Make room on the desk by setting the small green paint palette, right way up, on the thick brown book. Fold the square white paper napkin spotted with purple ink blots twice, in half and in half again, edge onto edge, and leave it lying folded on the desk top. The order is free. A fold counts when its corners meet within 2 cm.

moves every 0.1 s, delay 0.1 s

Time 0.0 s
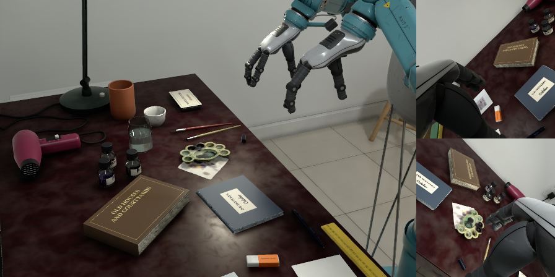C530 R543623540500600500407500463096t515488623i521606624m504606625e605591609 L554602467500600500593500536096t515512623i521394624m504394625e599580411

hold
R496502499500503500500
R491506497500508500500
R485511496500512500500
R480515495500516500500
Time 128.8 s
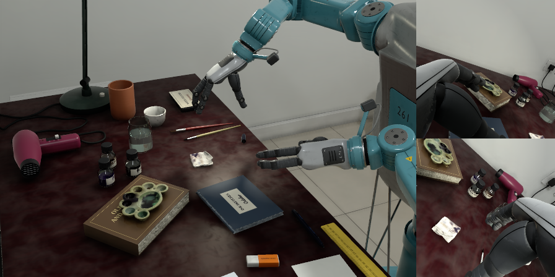C530 R510640536500600500403500477096t515488623i521606624m504606625e566593609 L541633470443540572580508559096t515512623i521394624m504394625e608632382

hold
hold
hold
hold
hold
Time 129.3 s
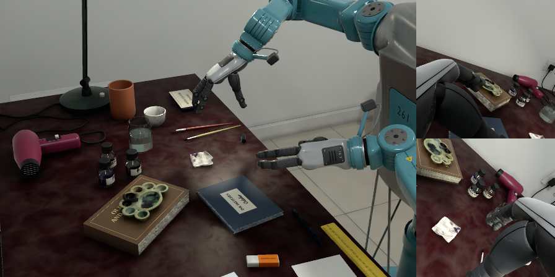C530 R510640536500600500403500477096t515488623i521606624m504606625e566593609 L541633470443540572580508559096t515512623i521394624m504394625e608632382

done
